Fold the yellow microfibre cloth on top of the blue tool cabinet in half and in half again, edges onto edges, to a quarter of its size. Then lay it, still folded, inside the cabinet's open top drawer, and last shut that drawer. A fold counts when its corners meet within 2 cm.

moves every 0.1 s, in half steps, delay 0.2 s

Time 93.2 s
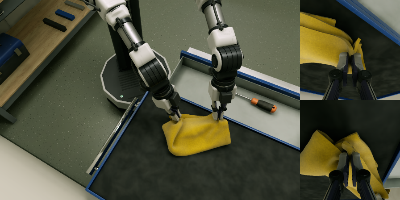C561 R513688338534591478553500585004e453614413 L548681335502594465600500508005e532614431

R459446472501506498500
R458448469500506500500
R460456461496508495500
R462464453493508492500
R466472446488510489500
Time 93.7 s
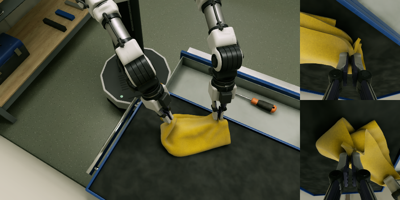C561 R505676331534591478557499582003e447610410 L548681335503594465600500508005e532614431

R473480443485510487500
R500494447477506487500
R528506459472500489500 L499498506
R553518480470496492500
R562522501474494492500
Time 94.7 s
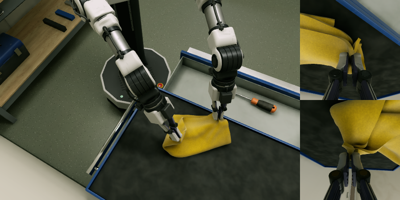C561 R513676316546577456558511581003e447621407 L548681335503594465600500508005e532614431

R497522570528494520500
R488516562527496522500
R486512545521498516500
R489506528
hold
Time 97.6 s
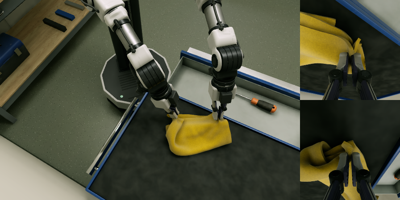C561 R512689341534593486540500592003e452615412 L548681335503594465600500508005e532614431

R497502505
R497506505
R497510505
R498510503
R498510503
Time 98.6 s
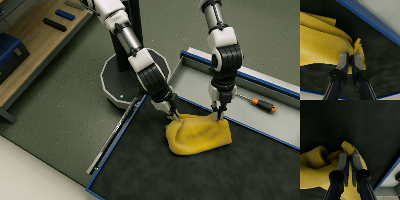C561 R512693341534593485540500592003e452617412 L548681335503594465600500508005e532614431

R495518504
R498496503
hold
R498498503
hold
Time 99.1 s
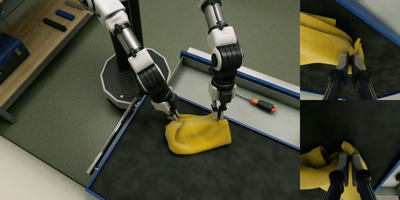C561 R513693341534593485540500592003e452618412 L548681335503594465600500508005e532615431

hold
hold
R497504505
R497506505
hold
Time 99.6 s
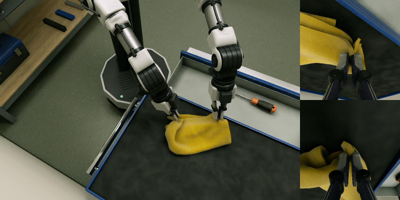C561 R513693341534593485540500592003e452618412 L548681335503594465600500508005e532615431

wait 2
L500496504
L501492505
L502488504
L504486505
L505488503
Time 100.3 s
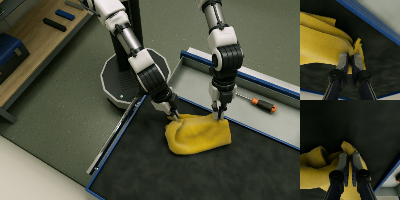C561 R513694340534593485540500592003e452618412 L548681335503594465600500508005e532614431

L505488503
L504488505
L504486505
L504486505
R495504504 L504486505
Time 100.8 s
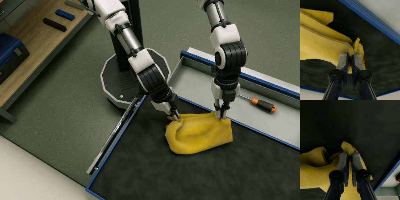C561 R513694340534593485540500592003e452618412 L550678335502594465600501508005e533615431

L504486505
L504486505
R497498505500500500500 L496504507
hold
R498496503
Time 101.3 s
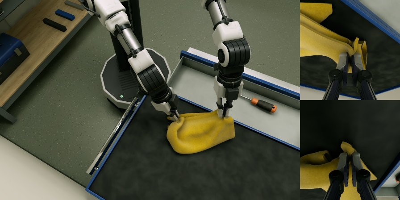C561 R513694340534593485540500592003e452618412 L551675334502594465600501508005e534615431

hold
hold
L497498505
hold
hold
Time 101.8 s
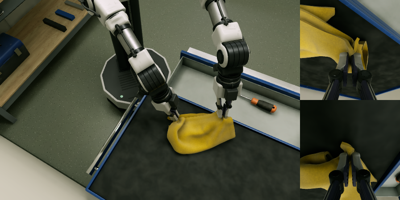C561 R513694340534593485540500592003e452618412 L551676334503594465600500508005e534614431

R497500505495494488500
R494500506491490479500
R492500507488490472500
R492500507490490473500
R493502505492494482500
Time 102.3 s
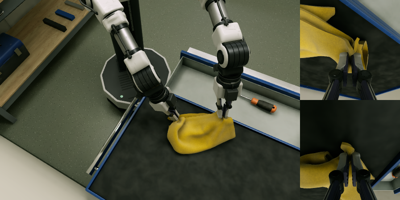C561 R512694341543589483536500593003e451614412 L551676334502594465600500508005e534615431

hold
R498502503 L500496507498500499500
L505492507496500500500
R498500503 L508488509494500499500
L508490509496500500500
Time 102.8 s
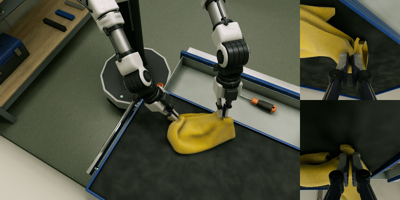C561 R512695341553583481533500594003e449610412 L551676335503594465600500508005e534614431

L508490509496500500500
L508490507496500500500
L508490507496500500500
L508488507494500499500
L508490509
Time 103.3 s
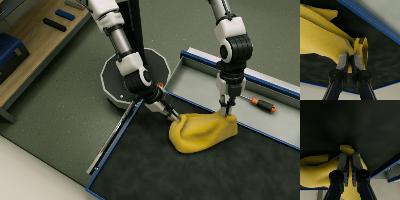C561 R512695341553583481533500594003e449610412 L554674335503592461600500508005e535608433

L507490508497500498500
L503494506
L500496504498500499500
hold
hold
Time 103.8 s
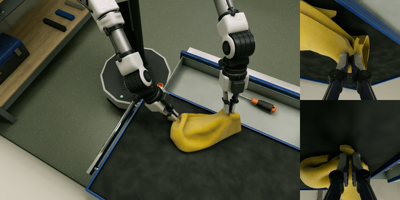C561 R512695341553583481533500594003e449610412 L556672336504591458600500508005e536604435

hold
hold
hold
L497498501
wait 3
R488484498502506501500 L493492500498504499500
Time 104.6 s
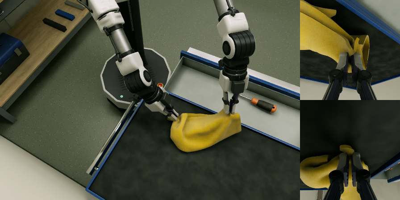C561 R512695341553583481533500594003e449610412 L556672336504591458600500508005e536605434

R479466493502514504500 L490486497497506498500
R468448488505522507500 L486478492497510498500
R461438487507526508500 L483474490496512495500
R459432483507530508500 L481472489496512495500
R460432482506530510500 L481474489496512495500
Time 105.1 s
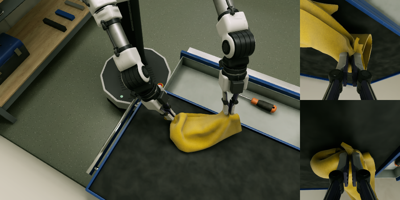C561 R508688339548585478543499590003e448606413 L554670334503590456600499503005e535604434

R461430480506530510500 L482470487495512497500
R463430481504528509500 L485466487495512497500
R462426478502526504500 L486458485490508497500
R462420474500522500500 L485450482484504496500
R463416472498518499500 L483440481479500497500
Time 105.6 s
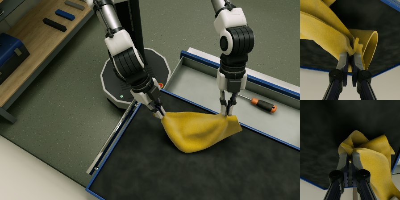C561 R499671333535589472564499577003e445597416 L550662330501588453600495493005e533606433

R463414472497516498500 L484434479478498499500
R464412470495516497500 L487432479478498499500
R466410467495518497500 L490432478478498499500
R470412469496516495500 L491430479476496498500
R471410470492514493500 L491424479475496499500
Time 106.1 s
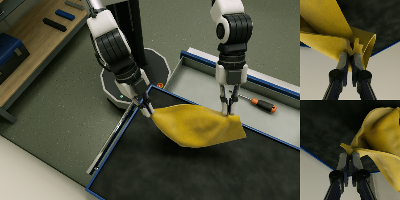C561 R490650325532588465575499566003e439590416 L547648324503579439600492495005e531601435

R475408474489510491500 L493418480472500500500
R481404477484504488500 L495410481469502501500
R487402479480502486500 L498406483467502502500
R490406481480500486500 L500408484467502504500
R495426485484500488500 L500426488473502503500
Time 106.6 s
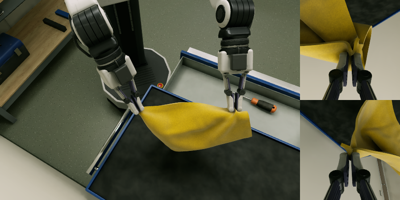C561 R484628318535582455580499560003e434587415 L546628317504564423600491498005e529595438

R494448490489500491500 L500448493481502501500
R498474496 L499474497490500501500
L499490502
R500500504498500499500
L499498506498500499500
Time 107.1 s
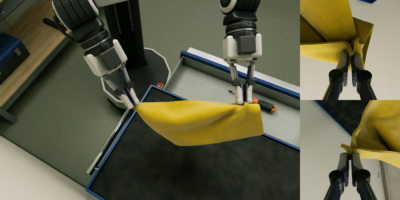C561 R483614314541575447580499560003e430584416 L546615314502550413600493498005e530592439

hold
hold
R497498505
hold
hold
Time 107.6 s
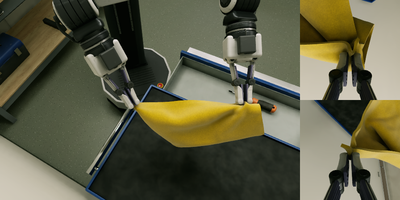C561 R483614314541574447580499560003e430583416 L546615314502549413600493498005e530591440

L500500507
hold
hold
hold
L499500506
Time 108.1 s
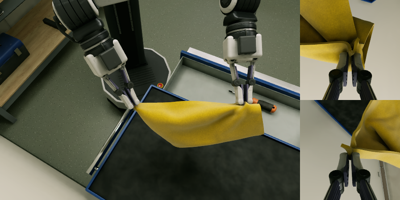C561 R483614314541574447580499560003e430583416 L546615314502549413600493498005e530591440

hold
hold
hold
hold
hold
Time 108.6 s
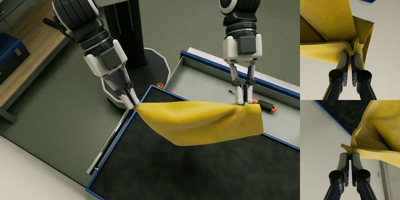C561 R483614314541574447580499560003e430583416 L546615314502550413600493498005e530591440

hold
hold
R497498517503502502500 L493510517511500501500
R497496529507502504500 L486522529519502504500
R497494542511502509500 L479536541529504505500
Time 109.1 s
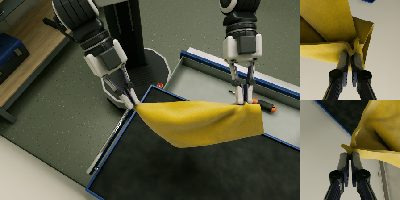C561 R483614314541574447580499560003e430583416 L546615314502550413600493498005e530591440

R496494551514500512500 L477544549535504506500
R495494553515500513500 L476550551540504507500
R496496551515500511500 L474550550537504507500
R495500548512500507500 L473554547534502505500
R495502548509500505500 L474554545530502501500
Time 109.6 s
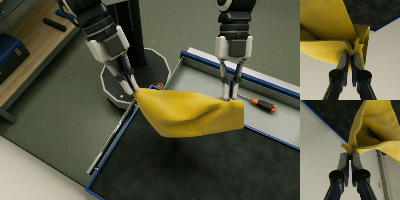C561 R483613324534582455580499559003e432579421 L541625323497571430600499494005e528590440

R494500547 L476554546526502499500
R495500545503500502500 L477552544522500499500
R495502545503500502500 L478554543522500499500
R497504542 L479552541522500499500
R497502533503500502500 L484542532517500498500
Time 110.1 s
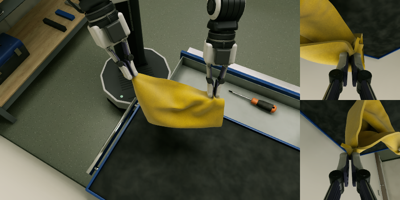C561 R482614335532585459580499559003e432571429 L536639333496585447600501494005e525588441

R498500524 L489528524512500500500
L493512512
L496504507
hold
hold
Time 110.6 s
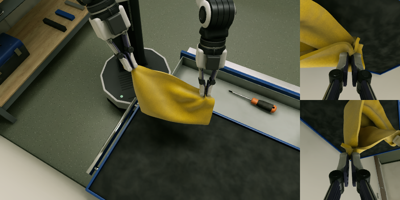C561 R482614340531587460580499559003e433567435 L533647339497590456600501494005e522588441

R498498503
hold
L500496504
L499496502
hold
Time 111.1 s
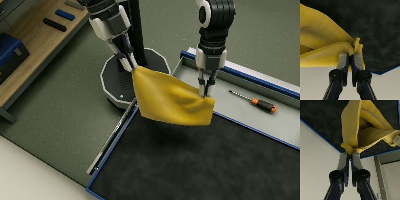C561 R482614340531587460580499559003e433567435 L533647339496590456600501494005e522588441

hold
L500498504
hold
hold
hold
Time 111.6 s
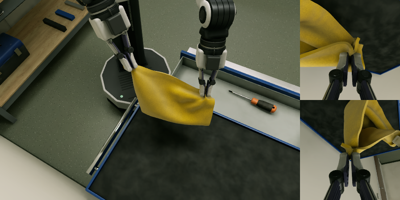C561 R482614340531587460580499559003e433567435 L533647338496590456600501494005e522588441

hold
hold
hold
hold
hold
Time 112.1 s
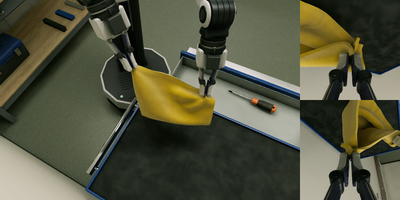C561 R482614340531587460580499559003e433567435 L533647339496590456600501494005e522588441

hold
R499512497 L498508499
R497530489 L500520493
R496548479499500502500 L500532484
R496556470497500501500 L503538479498500499500
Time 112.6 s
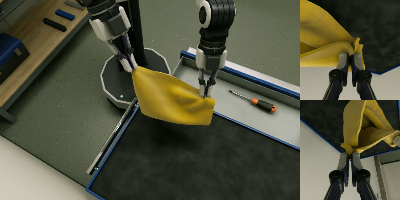C561 R482616340531587460580499560003e433567435 L533647338496590456600501494005e523589440

R498556464 L503540474494500499500
R495552460497502498500 L504536472490500501500
R493548459495502497500 L503534471488500500500
R493548457493500496500 L505530471488500500500
R495544453493500496500 L505530471486500501500
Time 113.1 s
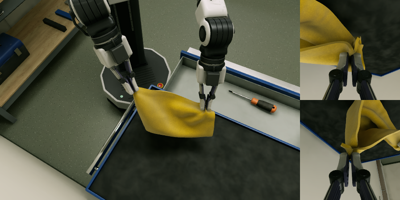C561 R481629331531586459580499559003e433573427 L534657331496588453600501494005e524598436

R493542448492500493500 L506526469485500503500
R494540446492502493500 L506524469483500502500
R494536446492502493500 L507522472484500500500
R496528459493500496500 L505516480486500501500
R494518474 L502510488490500501500
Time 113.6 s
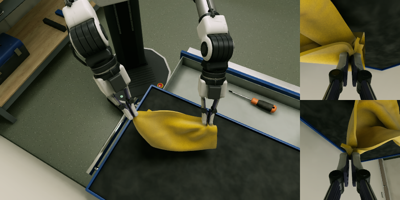C561 R480641317534583455580499559003e432584416 L535664322496582443600501493005e526607432

R496506491 L500502496
hold
R500496504
hold
hold
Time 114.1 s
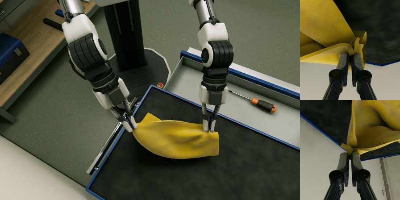C561 R479644312535581453580499560003e431590411 L536667319495579439600501493005e527612431

hold
hold
R500498504 L499500509
R501498505
hold
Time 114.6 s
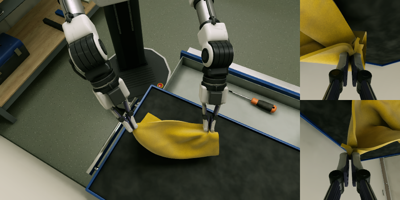C561 R480644312535581453580499560003e431591411 L536667319495579439600501493005e527612431

hold
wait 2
R498498503
hold
R498504503500504500500
R494522503498510499500 L497502505498500499500
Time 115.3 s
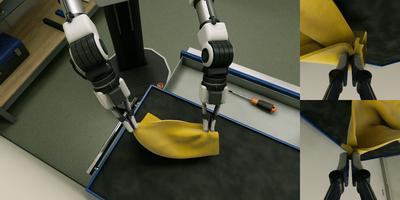C561 R480644312535581453580499560003e431591411 L536667319495579439600501493005e527611431

R487546502498518499500 L498508503497502498500
R481568501499528502500 L496512502494504499500
R481578505501532503500 L499514502494504499500
R493578524509530505500 L508514502495502497500
R509570544517524507500 L518514505497502498500
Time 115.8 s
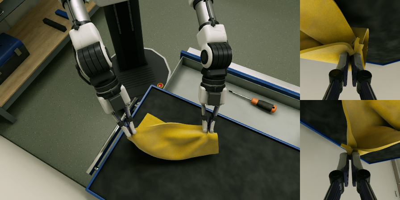C561 R477654311528581449588500548003e432591411 L536669319495578437600500492005e527611431

R524558562525516509500 L526512508
R529550570528512511500 L529510510
R531548571529508510500 L529510510
R530550564526506508500 L525512509
R528552555522504506500 L520516509503500499500
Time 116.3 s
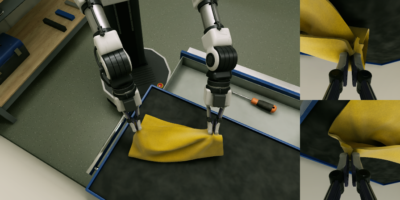C561 R481670323514590459595500533003e440595413 L541672319495576436600499491005e530613431

R528552551518504505500 L517516510
R527552550516504504500 L516514512504500500500
R524548546513504505500 L514512512
R519536536511502504500 L510510510503500499500
R511524525508502502500 L504508509
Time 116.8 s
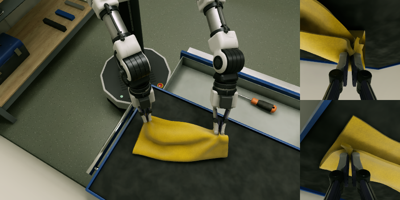C561 R489684336508596474596500529003e448601415 L546676320495578438600499491005e533615431

R503510511
R499504506
L497496505
hold
hold
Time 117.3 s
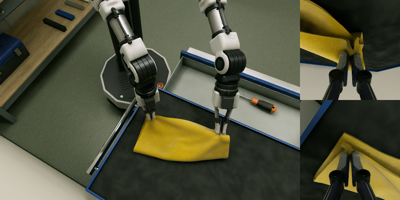C561 R491688340506597478596500528003e451604415 L548678321495579438600499491005e534617430

R499508502 L500514504
R499518502 L500532504
R499522502 L501538505
R499516502 L501530505
R500508504 L500516504
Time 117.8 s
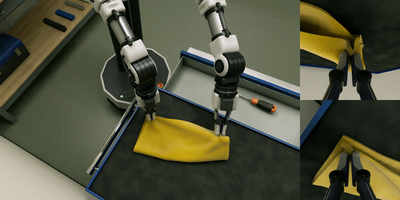C561 R491691340506597478596500528003e451606415 L548682321495579439600499491005e534619430

L497504505500500500500
R498498503
hold
hold
hold
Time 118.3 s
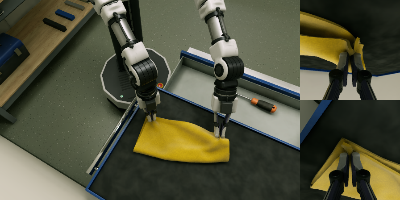C561 R492693339506597478596500528003e451607414 L548685321495579439600499491005e535622430

hold
R496498502
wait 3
R496500502
R496504502
R498510503
R498512503
R498510503
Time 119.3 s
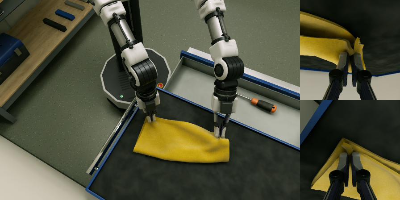C561 R491693339506597478596500528003e451607414 L548685320495579439600499491005e535622429

R498510503
R498512503
R496498502
hold
hold
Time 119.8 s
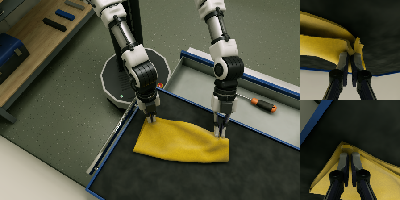C561 R491695339506597478596500528003e451609414 L548685321495579438600499491005e535622429

hold
hold
R498500503
R498500503500500500511
hold
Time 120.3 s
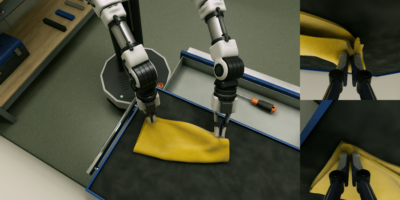C561 R491695339506597478596500528003e451608414 L548685321495579439600499491005e535622430

R498502503
hold
R498502503500498500509
hold
R497502501500500500511
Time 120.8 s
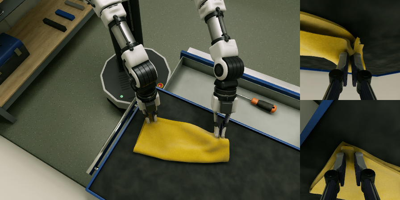C561 R491695339506597478596500528014e451609414 L548685321495579439600499491005e535622429

hold
R498502503
hold
hold
R498492503
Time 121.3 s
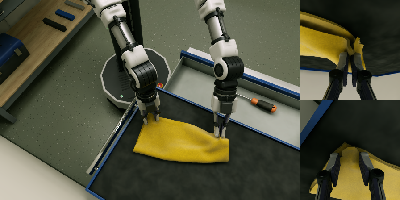C561 R491695339506597478596500528031e451609414 L548685321495579439600499491005e535622429

R498482503500500500510
R497478501
R499480497
hold
hold
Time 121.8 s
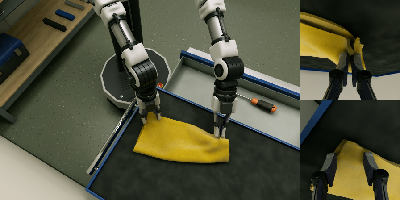C561 R491693339506597478596501528042e451607414 L548685320495579439600499491005e535622430

R496498502
hold
hold
R498500503
R501502503
R503506502
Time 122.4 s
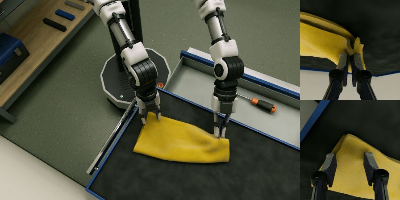C561 R491692339506597478596501528042e451607414 L548685320495579439600499491005e535622430

R506508501
R506510501
R501510503
R498510503
R498510503
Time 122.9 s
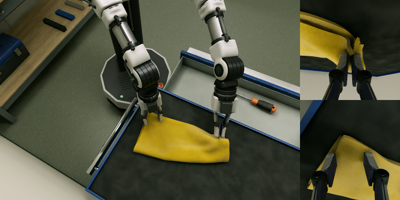C561 R493694338506597478596501528042e451610413 L548685320495579439600499491005e535622430

R498512503
R498512503
R496498502
R498498503
hold
